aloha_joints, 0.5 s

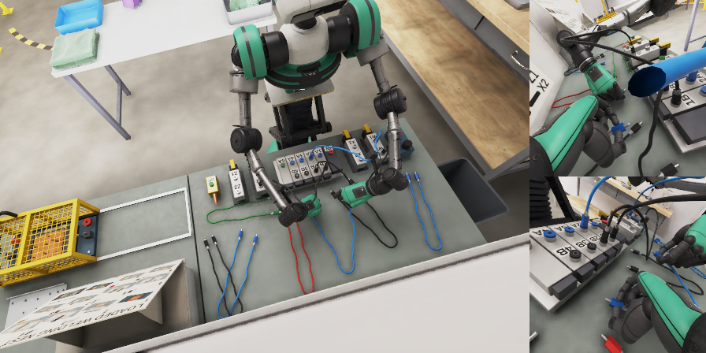R joints 53 18 -37 54 76 -100 -78, 497 -130 8, -24 -5 -97, -23 97 1, 2, tips 18 34 106, 19 58 108, 6 44 67, -10 42 59, -21 40 54. L joints 58 12 -43 60 79 -88 -48, 516 12 69, -30 -3 -95, -11 99 0, 3, tips 17 -33 107, 18 -57 108, 7 -45 63, -10 -43 56, -22 -41 51. Torso joints 284. Base. Camera 832 -292 992, -46 3 -89, 25 97 -9
[1.012, 0.209, -0.749, 1.043, 1.378, -1.534, -0.830, 0.03, 0.017, -0.033, 0.107, 0.018, -0.057, 0.108, 0.007, -0.045, 0.063, -0.010, -0.043, 0.056, -0.022, -0.041, 0.051, 0.923, 0.313, -0.641, 0.944, 1.332, -1.740, -1.369, 0.02, 0.018, 0.034, 0.106, 0.019, 0.058, 0.108, 0.006, 0.044, 0.067, -0.010, 0.042, 0.059, -0.021, 0.040, 0.054, 0.284, 0.000, 0.000, 0.000]

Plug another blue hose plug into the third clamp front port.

[1.012, 0.209, -0.749, 1.044, 1.378, -1.533, -0.830, 0.00, 0.017, -0.041, 0.104, 0.020, -0.048, 0.102, 0.007, -0.045, 0.063, -0.011, -0.043, 0.056, -0.022, -0.041, 0.051, 0.933, 0.316, -0.637, 0.945, 1.336, -1.752, -1.365, 0.00, 0.018, 0.042, 0.102, 0.020, 0.049, 0.103, 0.006, 0.044, 0.063, -0.011, 0.043, 0.057, -0.021, 0.041, 0.052, 0.284, 0.000, 0.000, 0.000]
